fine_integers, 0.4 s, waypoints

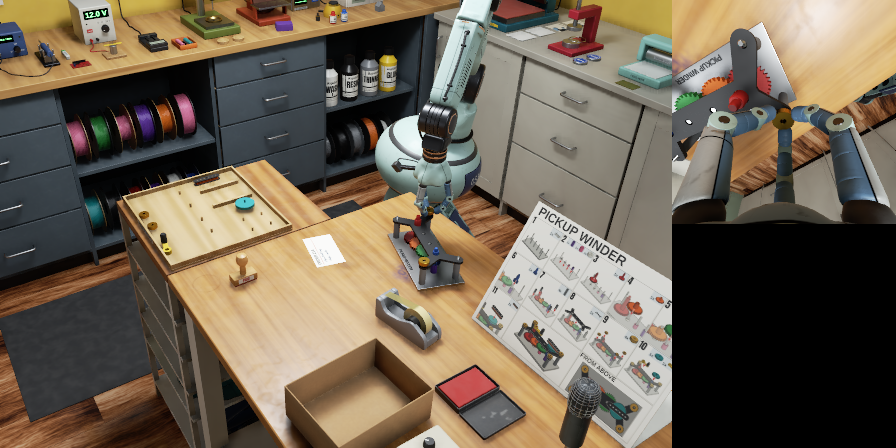R 52 -412 887, 0 1 -100, 21 98 1, 21, tips 0 -19 145, 15 10 146, -16 11 146. Base. Camera 539 -1807 1824, -40 73 -56, 88 48 1
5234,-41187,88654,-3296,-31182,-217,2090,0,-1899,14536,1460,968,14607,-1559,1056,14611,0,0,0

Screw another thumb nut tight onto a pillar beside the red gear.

5230,-41166,88652,-10521,-29503,-142,608,0,-1319,14254,591,508,14209,-733,700,14282,-25,25,-1
